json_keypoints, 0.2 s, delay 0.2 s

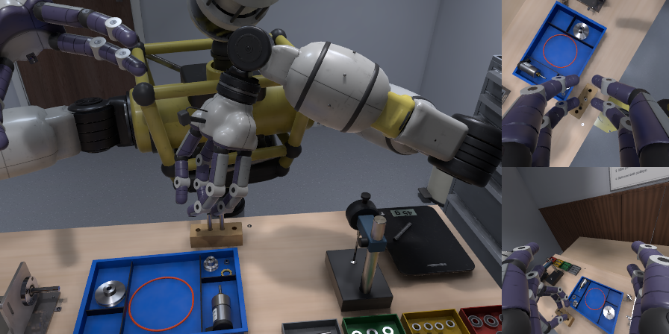R 460 -330 448, 86 43 -28, 37 -89 -24, 202, tips 29 -117 235, 29 116 235, -29 116 235, -29 -116 235. L 382 -133 129, 15 -39 -91, -94 -34 -1, 26, tips 29 26 234, 29 -25 235, -29 -26 234, -29 26 234. Camera 1098 -220 686, -80 23 -55, 27 96 0
{"right": {"points": [357.5, -382.0, 481.1, 418.8, -230.7, 474.7, 501.8, -429.1, 420.7], "thumb": [29.5, -116.6, 234.6], "index": [29.5, 116.4, 234.7], "middle": [-29.5, 116.4, 234.7], "ring": [-29.5, -116.4, 234.7]}, "left": {"points": [363.6, -86.2, 237.8, 360.1, -141.0, 128.7, 403.2, -125.6, 129.2], "thumb": [29.5, 25.9, 234.5], "index": [29.5, -25.4, 234.5], "middle": [-29.5, -25.9, 234.4], "ring": [-29.5, 25.9, 234.5]}}

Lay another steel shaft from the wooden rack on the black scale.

{"right": {"points": [357.6, -381.9, 481.1, 418.7, -230.5, 474.9, 502.0, -428.7, 420.8], "index": [29.5, 116.3, 234.7], "middle": [-29.5, 116.3, 234.7]}, "left": {"points": [363.6, -85.5, 236.5, 359.6, -142.7, 128.6, 402.6, -127.6, 128.7], "thumb": [29.5, 25.9, 234.4], "index": [29.5, -25.5, 234.5], "middle": [-29.5, -26.0, 234.3], "ring": [-29.5, 25.4, 234.4]}}
